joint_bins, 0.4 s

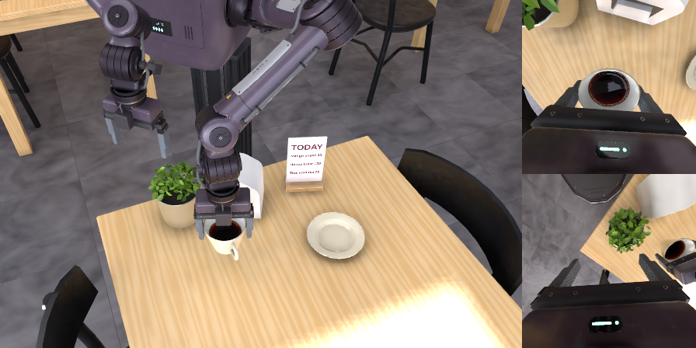R joints 133 -4 -119 92 -55 41 -172, 438 73 242, 0 0 -100, 0 100 0, 110. L joints -58 137 35 102 -54 16 167, 487 289 96, 0 0 -100, -41 91 0, 94. Torso joints 664. Camera 1095 611 968, -66 -26 -71, -37 93 0

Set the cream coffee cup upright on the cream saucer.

128 128 128 128 128 128 128 255 133 127 128 129 124 131 127 206 128
